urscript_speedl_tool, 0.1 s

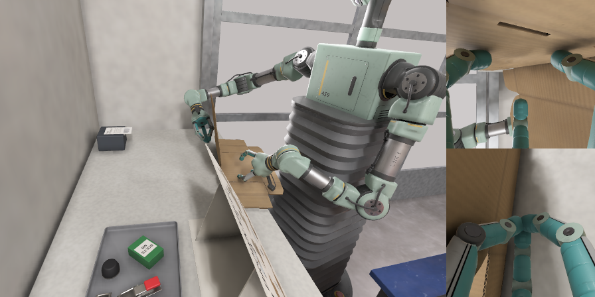R -32 467 1020, 38 59 -71, -74 65 15, 0, tips 0 -4 145, 6 4 145, -4 5 145. L 134 516 869, -49 59 64, -51 40 -76, 68, tips 0 42 146, 36 -20 146, -36 -21 147. Base. Camera 549, 4 44 90, 100 -8 0

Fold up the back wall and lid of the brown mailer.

speedl(in_tool([0.023, 0.095, -0.065, -0.06, 0.33, 0.62]), a=5) # right
rq_move(251) # right
set_thumb([0.000, -0.061, 0.046]) # right
set_index([0.081, 0.045, 0.071]) # right
set_middle([-0.081, 0.046, 0.071]) # right
speedl(in_tool([0.000, 0.000, 0.000, 0.00, 0.00, 0.00]), a=5) # left
rq_move(122) # left
set_thumb([0.000, -0.018, 0.008]) # left
set_index([0.000, 0.000, 0.000]) # left
set_middle([0.000, 0.000, 0.000]) # left
set_base([0.000, 0.000, 0.00])
